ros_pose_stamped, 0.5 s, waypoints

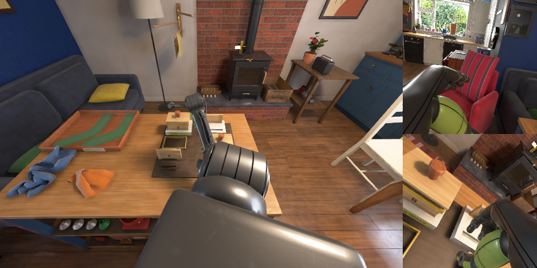R 271 -651 149, -4 -4 -100, 28 -96 3, 19, tips 15 23 124, 15 71 125, 6 44 74, -10 40 66, -21 39 60. L 489 221 338, 71 -42 -56, -67 -64 -37, 96, tips 15 12 123, 21 -106 124, 4 -106 125, -13 -107 122, -28 -104 102. Base. Head -71 43. Camera 48 -80 642, 23 -69 -68, -95 -32 0
right_pose: {position: {x: 0.2707, y: -0.6507, z: 0.1490}, orientation: {x: 0.990, y: 0.141, z: -0.022, w: 0.017}}
right_gripper: {position: 0.0194}
right_thumb: {thumb_x: 0.0152, thumb_y: 0.0230, thumb_z: 0.1242}
right_index: {index_x: 0.0153, index_y: 0.0709, index_z: 0.1254}
right_middle: {middle_x: 0.0064, middle_y: 0.0437, middle_z: 0.0738}
right_ring: {ring_x: -0.0099, ring_y: 0.0401, ring_z: 0.0658}
right_little: {little_x: -0.0214, little_y: 0.0387, little_z: 0.0598}
left_pose: {position: {x: 0.4892, y: 0.2207, z: 0.3379}, orientation: {x: 0.775, y: -0.425, z: 0.468, w: 0.015}}
left_gripper: {position: 0.0960}
left_thumb: {thumb_x: 0.0150, thumb_y: 0.0120, thumb_z: 0.1231}
left_index: {index_x: 0.0211, index_y: -0.1056, index_z: 0.1242}
left_middle: {middle_x: 0.0040, middle_y: -0.1062, middle_z: 0.1253}
left_ring: {ring_x: -0.0126, ring_y: -0.1069, ring_z: 0.1215}
left_little: {little_x: -0.0282, little_y: -0.1044, little_z: 0.1022}
base: {forward: 0.0000, left: 0.0000, turn_left: 0.000}
head: {pan: -1.245, tilt: 0.753}

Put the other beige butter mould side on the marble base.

right_pose: {position: {x: 0.3189, y: -0.4918, z: 0.1350}, orientation: {x: 0.961, y: 0.135, z: 0.239, w: -0.036}}
right_gripper: {position: 0.0196}
right_thumb: {thumb_x: 0.0154, thumb_y: 0.0226, thumb_z: 0.1242}
right_index: {index_x: 0.0153, index_y: 0.0708, index_z: 0.1254}
right_middle: {middle_x: 0.0064, middle_y: 0.0441, middle_z: 0.0738}
right_ring: {ring_x: -0.0099, ring_y: 0.0404, ring_z: 0.0653}
right_little: {little_x: -0.0212, little_y: 0.0386, little_z: 0.0598}
left_pose: {position: {x: 0.4885, y: 0.2218, z: 0.3377}, orientation: {x: 0.774, y: -0.425, z: 0.469, w: 0.015}}
